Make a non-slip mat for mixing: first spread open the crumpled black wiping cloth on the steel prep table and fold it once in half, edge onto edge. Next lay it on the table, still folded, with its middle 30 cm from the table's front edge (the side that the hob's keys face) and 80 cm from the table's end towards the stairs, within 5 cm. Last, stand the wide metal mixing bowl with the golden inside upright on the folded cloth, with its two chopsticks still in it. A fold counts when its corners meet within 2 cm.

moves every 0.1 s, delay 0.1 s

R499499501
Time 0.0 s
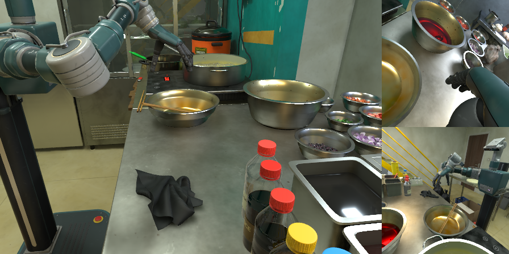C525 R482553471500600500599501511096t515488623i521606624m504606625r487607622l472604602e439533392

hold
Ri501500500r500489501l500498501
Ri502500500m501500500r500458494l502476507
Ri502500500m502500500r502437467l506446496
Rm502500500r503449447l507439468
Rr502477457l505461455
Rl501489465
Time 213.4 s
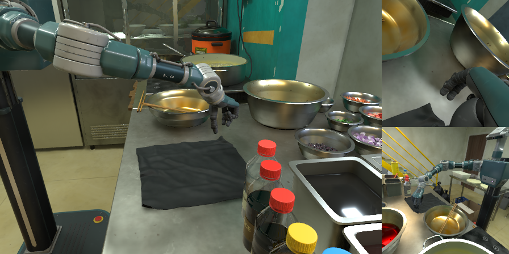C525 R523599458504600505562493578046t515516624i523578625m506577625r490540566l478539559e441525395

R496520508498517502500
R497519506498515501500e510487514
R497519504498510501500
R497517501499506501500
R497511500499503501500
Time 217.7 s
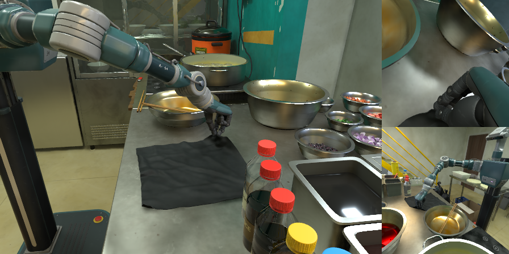C525 R518602456506600503583493555000t516540625i524547625m506549627r490542557l478542551e439515392

R493485496501502499500e492495490
Rr500501499
R499499502500500500500
hold
hold
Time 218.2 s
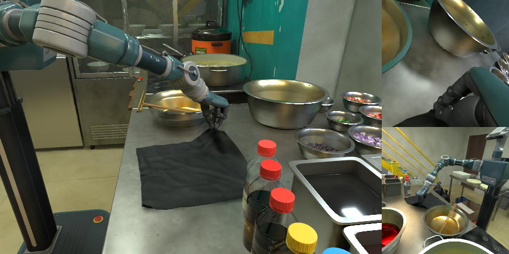C525 R517597454508600504585491552000t516540625i524547625m506549627r490543556l478542551e437514390

hold
R482489496501506498500
R467479491501512497500
R459471487502515495500
R460472488502515495500
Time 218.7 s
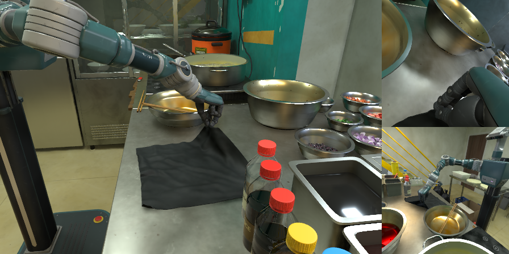C525 R511593453510599504588489545000t516540625i525547625m506549627r490543556l478542551e432514384

R459476489502516495500
R457482489502517495500
R455491489501517494500
R455499490500517494500
R455508492500517494500e486509492
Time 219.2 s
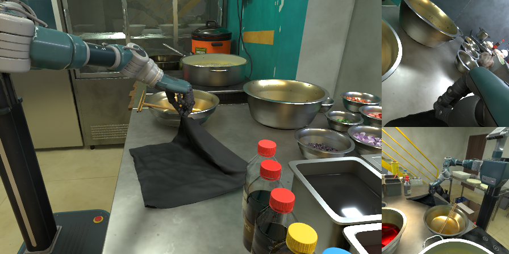C525 R488582445523597503596476515000t516540625i525547625m506549627r490543556l478542551e413519369

R456516493500518493500t505541476e494511496
R458522494500517493500e502514502
R462525496499515494500e507520505
R468528500499512495500e513523510
R474531503499509495500e516526514
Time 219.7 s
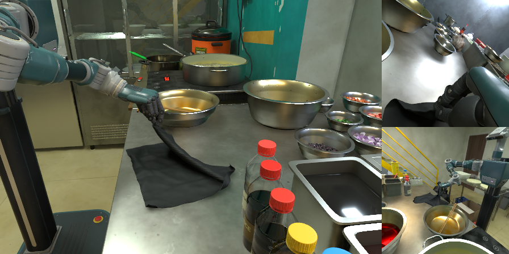C525 R470588442534594496593465490000t516540625i525547625m506549627r490543556l478542551e413524370

R479533505498507495500e518527516
R482531505498506495500e516528518
R488520504
R494508502
hold
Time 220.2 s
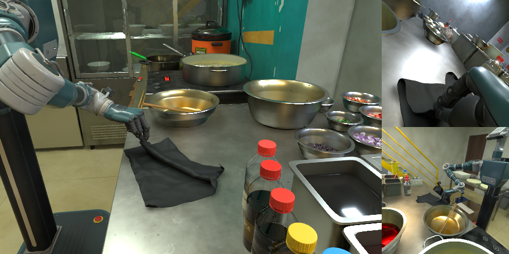C525 R460603443542590490588457479000t516540625i525547625m506549627r490543556l478542551e421538377

hold
R499499501
hold
R500499501
hold
hold
